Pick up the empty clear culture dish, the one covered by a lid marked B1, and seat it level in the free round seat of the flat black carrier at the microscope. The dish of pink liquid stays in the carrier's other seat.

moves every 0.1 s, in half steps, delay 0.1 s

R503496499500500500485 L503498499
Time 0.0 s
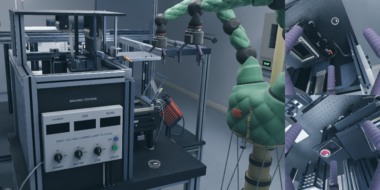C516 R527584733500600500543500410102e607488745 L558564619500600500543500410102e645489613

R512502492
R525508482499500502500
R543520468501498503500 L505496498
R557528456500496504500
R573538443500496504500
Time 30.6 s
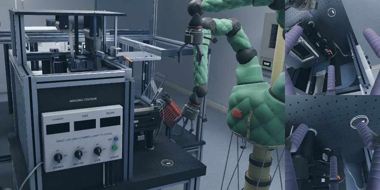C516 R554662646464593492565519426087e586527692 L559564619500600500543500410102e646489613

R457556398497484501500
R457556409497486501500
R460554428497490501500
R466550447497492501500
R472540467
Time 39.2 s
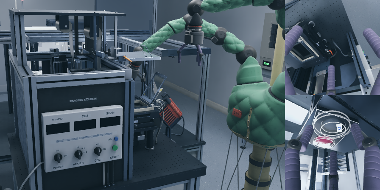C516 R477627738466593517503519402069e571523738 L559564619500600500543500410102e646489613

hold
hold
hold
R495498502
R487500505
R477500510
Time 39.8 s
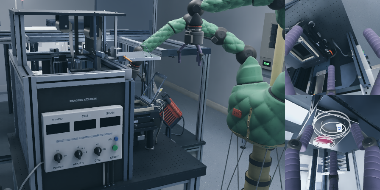C516 R477626738466593517503519402069e571523738 L559564619500600500543500410102e646489613

R471502512
R473502513
R478504511
R486504507
R494504504
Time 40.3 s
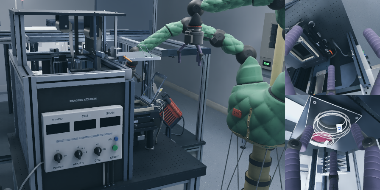C516 R470628740467593517503519402069e568529737 L558564619500600500543500410102e646489613

R499504502
R503504499
R503506499
R503506499
R503506499
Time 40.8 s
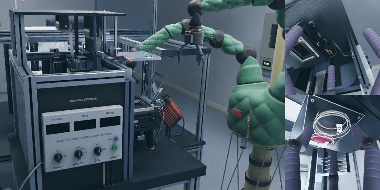C516 R469630741466593517503519402069e567531737 L559564619500600500543500410102e646489613

hold
hold
hold
R503498499500500500514
R503498499500500500508
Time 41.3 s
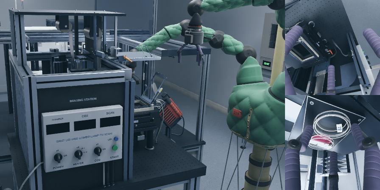C516 R469631741466593517503519402069e567532737 L559564619500600500543500410102e646489613

hold
hold
R503492499
R504484500
R505474498
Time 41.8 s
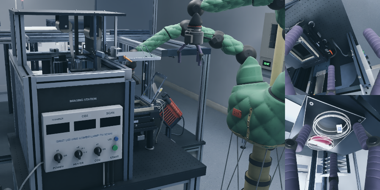C516 R469631741466593517503519402077e567532737 L559564619500600500543500410102e646489613

R513462495
R522452489500500500518
R540444482
R556442475
R562448471
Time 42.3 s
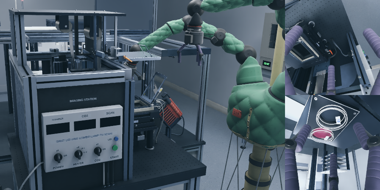C516 R473623739466593517503519402083e570526738 L559564619500600500543500410102e646489613

R557452472
R547464476
R537472483
R523482490
R513488495
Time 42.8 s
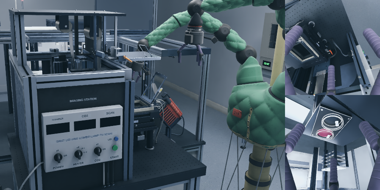C516 R483615734466593517503519402095e578513738 L559564619500600500543500410102e646489613

hold
hold
hold
hold
hold
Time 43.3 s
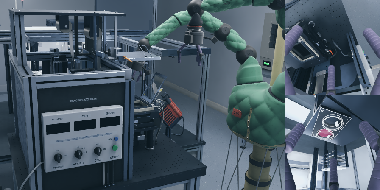C516 R484614734466593517503519402095e579512738 L559564619500600500543500410102e646489613

hold
hold
hold
hold
hold
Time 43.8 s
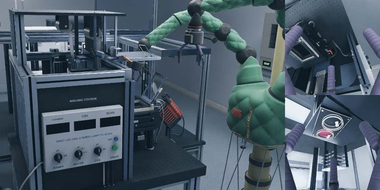C516 R484614734466593517503519402095e579512738 L559564619500600500543500410102e646489613

done
